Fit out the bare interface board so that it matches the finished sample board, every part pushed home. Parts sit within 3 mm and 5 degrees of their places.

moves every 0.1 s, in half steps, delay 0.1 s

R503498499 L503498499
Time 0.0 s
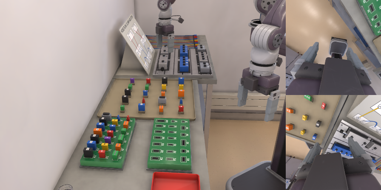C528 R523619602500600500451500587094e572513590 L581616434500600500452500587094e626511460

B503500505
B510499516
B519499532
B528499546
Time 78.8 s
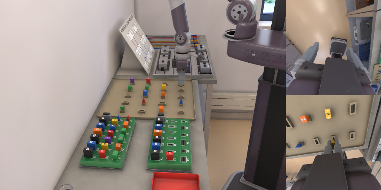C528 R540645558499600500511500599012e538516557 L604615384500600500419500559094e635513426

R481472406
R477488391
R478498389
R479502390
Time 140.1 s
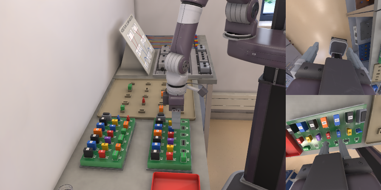C528 R523642465500600499512501599035e546522487 L605616383500600500419500559094e635514427

R500500607
R498500607
R495500608
R495498609
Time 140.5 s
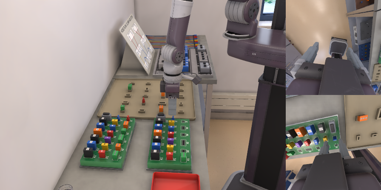C528 R522642485500600500512501599035e542519496 L605616383500600500419500559094e635514427

R494496611
R494496611
R496498612
R496500612
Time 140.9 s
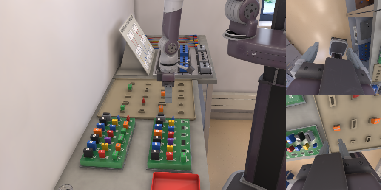C528 R520641511500600500512500599035e536516516 L605616383500600500419500559094e635514427

R496502612
R496504610
R496508610
R496514597
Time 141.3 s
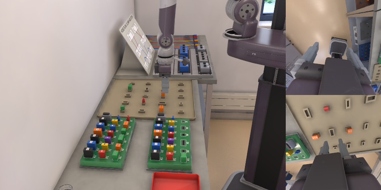C528 R519643535500600500512500599035e533517535 L604616383500600500419500559094e635514427

R495520575
R498522549
R498518523
R499510508
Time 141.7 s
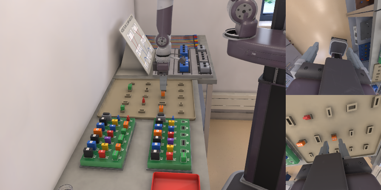C528 R517647546500600500512500599035e531521544 L604616384500600500419500559094e635514427

R501502503
hold
hold
hold
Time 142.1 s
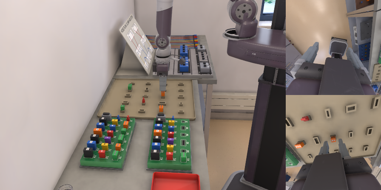C528 R517648546500600500512500599035e531522544 L604616383500600500419500559094e635514427

hold
R503498499
R503498497
hold
hold
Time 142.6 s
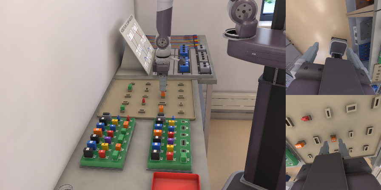C528 R517648546500600500512500599035e531522544 L604616383500600500419500559094e635514427

R504502502
R504516502
R504532502
R502534501e495534502 Le500498500
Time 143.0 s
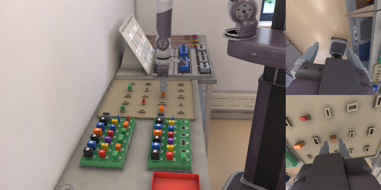C528 R518652546500600500512500599035e529525544 L604616383500600500419500559094e635514427

R502526501e500528500 Le498498499
R502512501e500514500
Re500504500
hold
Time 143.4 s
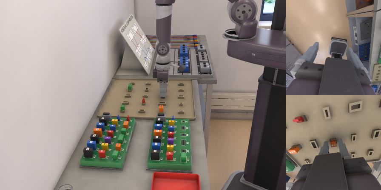C528 R518656546500600500512500599035e529529544 L604616383500600500419500559094e635514427

hold
R503498499500500500465
hold
hold
hold
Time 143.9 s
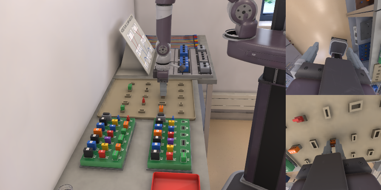C528 R518656546500600500512500599016e529529544 L604616383500600500419500559094e635514427

R502494501
R502478501
R501460498
R501442483
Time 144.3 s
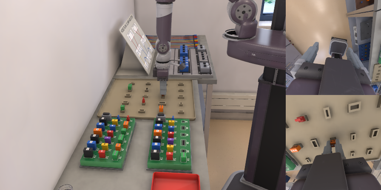C528 R517653546500600500512500599016e530528544 L604616383500600500419500559094e635514427

R503432464
R505448434
R508472409498500499500
R509490397
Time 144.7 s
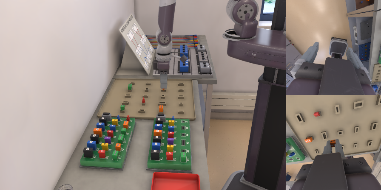C528 R518641535500600501512499599016e535517537 L605616383500600500419500559094e635514427

R508496394
R512498391
R514498390
R518498392
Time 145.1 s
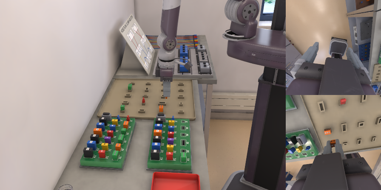C528 R520640509500600501512499599016e538516515 L604616383500600500419500559094e635513427

R518498392
R515500388
R513502388
R512500391
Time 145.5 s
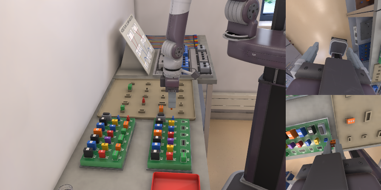C528 R524641485500600501512499599016e543517498 L605616383500600500419500559094e635513427

R509498392
R509498392
R510500395
R509500392
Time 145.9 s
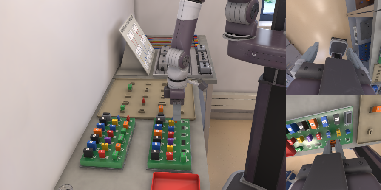C528 R526640462500600501512499599016e549522486 L605616383500600500419500559094e635513427

R506500393
R508508400
R510518415
R508526442
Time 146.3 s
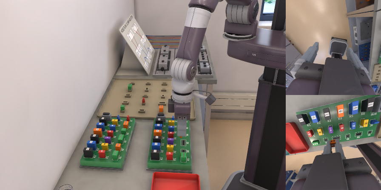C528 R527642443500600501512499599016e552527478 L605616383500600500419500559094e635513427

R505530469
R503524488
R502514496
R502506501
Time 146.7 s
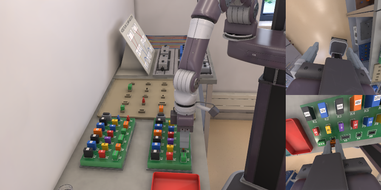C528 R528647437500600500512500599016e553535473 L605616383500600500419500559094e635513427

hold
hold
hold
R502502501
R502508501
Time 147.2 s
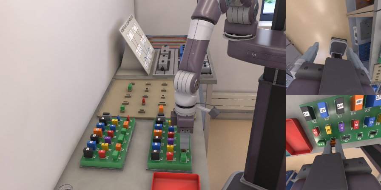C528 R528648437500600500512500599016e553536473 L605616383500600500419500559094e635513427

R501514503
R499518502
R501522503
R502524501
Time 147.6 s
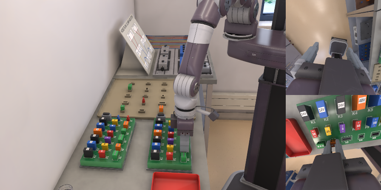C528 R528651437500600500512500599016e552539472 L605615383500600500419500559094e635513427

R502522501
R502516501
R500510500
R501504503
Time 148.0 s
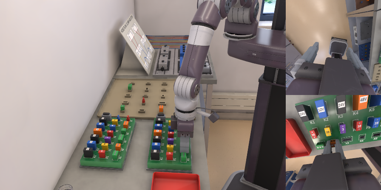C528 R528652437500600500512500599016e552540472 L605616383500600500419500559094e635514427

R501502503
hold
hold
R501498503
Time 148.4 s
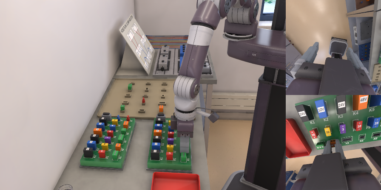C528 R528652437500600500512500599016e553539472 L605616383500600500419500559094e635514427

hold
hold
hold
R501498503500500500515
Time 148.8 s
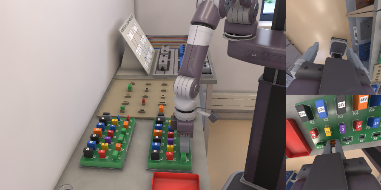C528 R528652437500600500512500599016e553539472 L605616383500600500419500559094e635513427

R501498503500500500513
hold
hold
R502496501
R502484501
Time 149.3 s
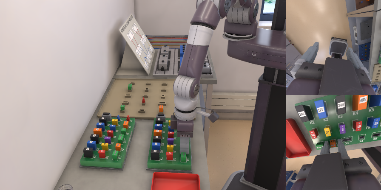C528 R528652437500600500512500599029e552539472 L605616383500600500419500559094e635513427

R503466503
R496456524
R483454552
R474468578
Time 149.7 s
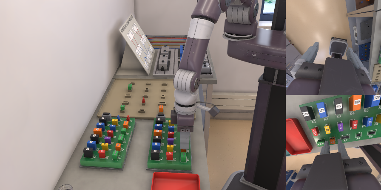C528 R528646439500600500512500599029e553533474 L605616383500600500419500559094e635513427

R466486594
R463496602
R465498603
R465498603
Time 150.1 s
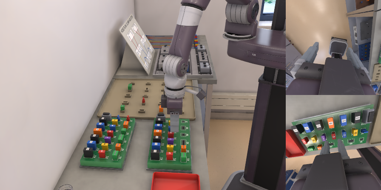C528 R520642460500600499512501599029e545524487 L605616383500600500419500559094e635513427

R464498600
R464500600
R463500602
R462500604
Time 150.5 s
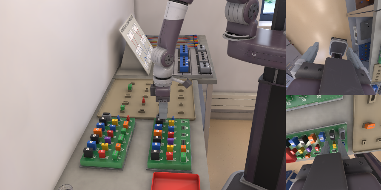C528 R512642478500600499512501599029e539523497 L605616383500600500419500559094e635513427

R462498604
R463500602
R463502602
R463500602
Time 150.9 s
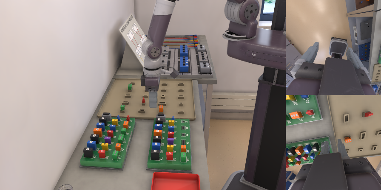C528 R502642503500600499512501599029e531522515 L604616383500600500419500559094e635513427

R465498603
R465496603
R465498603
R466498601
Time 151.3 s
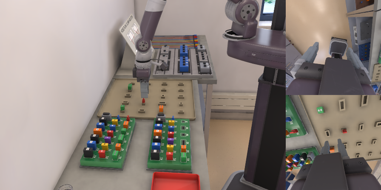C528 R495642521500600499512501599029e528523526 L604616383500600500419500559094e635513427

R463498602
R464500600
R464500600
R466504599
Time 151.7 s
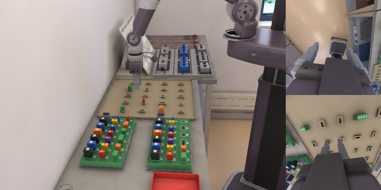C528 R485642545500600499512501599029e525528543 L604616383500600500419500559094e635514427

R466508599
R470516585
R479520565
R488520541
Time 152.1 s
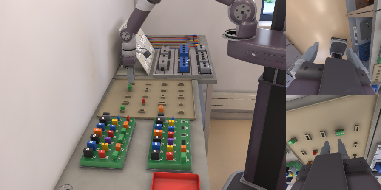C528 R479644563501600499512501599029e524535552 L604615384500600500419500559094e635514427

R496514518
R501508507
hold
hold
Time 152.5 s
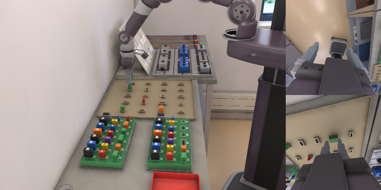C528 R477648568500600500512500599029e523540555 L604616383500600500419500559094e635514427

R503498499500500500518
hold
hold
hold
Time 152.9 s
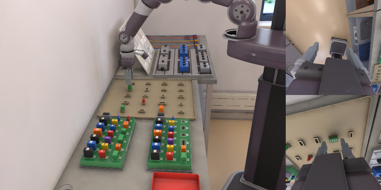C528 R477648568500600500512500599047e523540555 L604616383500600500419500559094e635514427

hold
R504514502
R503532503
R504536502
R502528501501500503500
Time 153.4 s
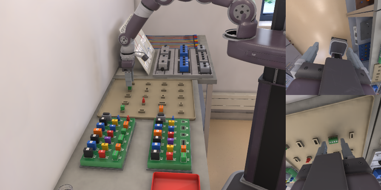C528 R477653568501600500512500599047e522545555 L604616383500600500419500559094e635514427

R504516500
R504504500
hold
hold
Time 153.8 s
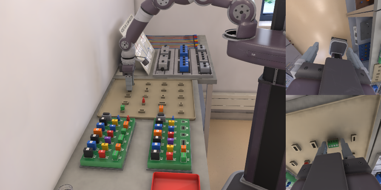C528 R477656568500600500512500599047e522546555 L604616383500600500419500559094e635514427

R502498501500500500460
R502498501500500500460
R502496501500500500460
R502496501500500500490
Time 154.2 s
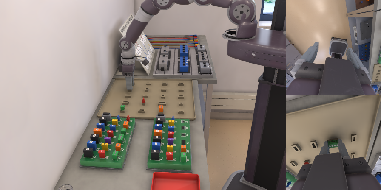C528 R477656568500600500512500599031e522546555 L604616383500600500419500559094e635514427

R502496501500500500490
R503484499500500500490
R503464499
R505440494
R512422483
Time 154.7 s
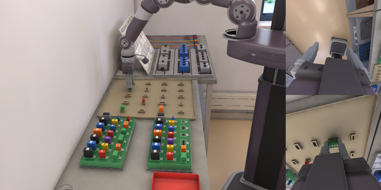C528 R477653568500600500512500599031e522543555 L604616383500600500419500559094e635514427

R525430454
R537454422
R544476403
R543492399
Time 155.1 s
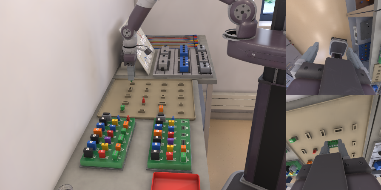C528 R483639556499600501512499599031e526526546 L605616383500600500419500559094e635514427

R543500399
R545504400
R548504399
R547500396
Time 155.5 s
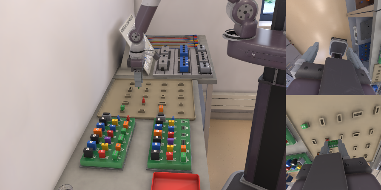C528 R491639537500600501512499599031e528523536 L604616383500600500419500559094e635514427

R544496397
R544496397
R546498398
R546498398
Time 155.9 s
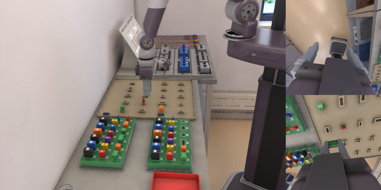C528 R500639515500600501512499599031e532520521 L604616383500600500419500559094e635513427

R545496400
R544494402
R543496399
R543498394
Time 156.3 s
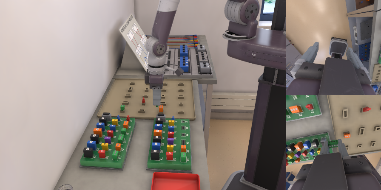C528 R510638494500600501512499599031e538518507 L604616383500600500419500559094e635513427

R544500393
R544500393
R547500396
R546500398
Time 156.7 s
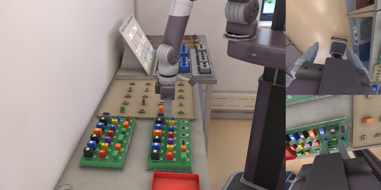C528 R520639468500600501512499599031e547521489 L604616383500600500419500559094e635513427

R542512407
R536524420
R524532447
R513536477
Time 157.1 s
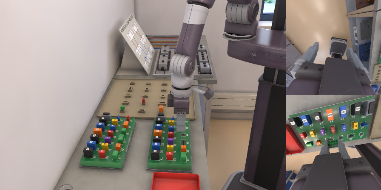C528 R528641451500600501512499599031e552525480 L605616383500600500419500559094e635513427

R505530494
R502518501
hold
hold
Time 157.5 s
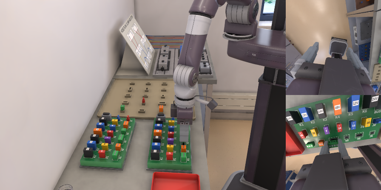C528 R529648448500600500512500599031e552531477 L605616383500600500419500559094e635513427

hold
R503504503
R502510505
R503514503
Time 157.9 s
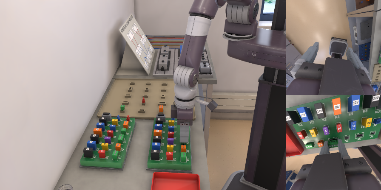C528 R530649448500600500512500599031e552531477 L605616383500600500419500559094e635513427

R504516502
R504520502
R502524501
R502520501
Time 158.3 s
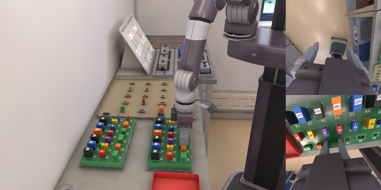C528 R529652448500600500512500599031e551534477 L605615383500600500419500559094e635513427

hold
R502508501
R502502501
hold
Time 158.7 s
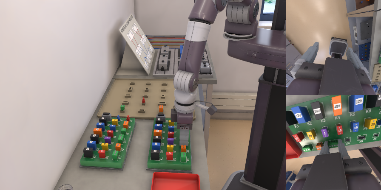C528 R529652448500600500512500599031e551535476 L605616383500600500419500559094e635514427

hold
hold
hold
R502498501
hold
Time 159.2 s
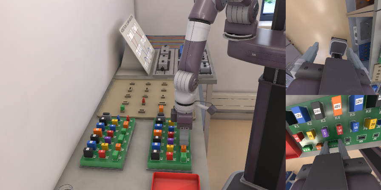C528 R529652448500600500512500599031e551535476 L605616383500600500419500559094e635513427

hold
hold
R502498501500500500514
R502498501500500500511
